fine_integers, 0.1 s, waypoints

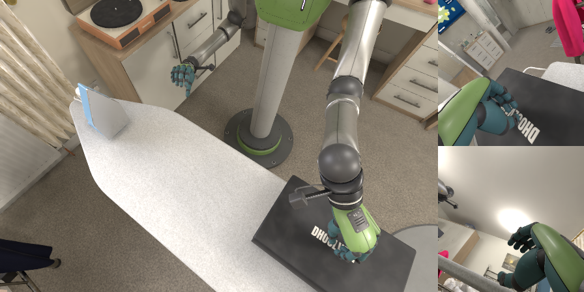R 460 -206 920, 87 47 -14, 12 6 99, 52, tips 15 14 124, 21 80 125, 4 81 125, -13 80 122, -28 83 109. L 738 417 1016, 12 12 -99, -55 -82 -16, 9, tips 15 -35 124, 21 -59 125, 4 -60 125, -13 -60 121, -28 -62 109. Camera 900 217 1588, -39 -25 -89, -51 86 -2
46020,-20595,92040,10108,16876,14751,5195,1494,1354,12426,2093,8027,12534,371,8071,12519,-1292,8046,12174,-2781,8272,10931,73829,41746,101630,-28612,8668,-1154,904,1455,-3532,12414,2102,-5911,12507,421,-5962,12538,-1295,-5990,12137,-2763,-6236,10879

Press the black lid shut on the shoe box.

46040,-20569,92105,10110,16882,14748,5150,1504,1329,12426,2090,8046,12535,374,8077,12515,-1289,8065,12176,-2696,8221,10918,73828,41747,100430,-28586,8655,-1109,1000,1546,-3345,12409,2101,-5930,12513,422,-6010,12508,-1296,-5983,12139,-2757,-6309,10874
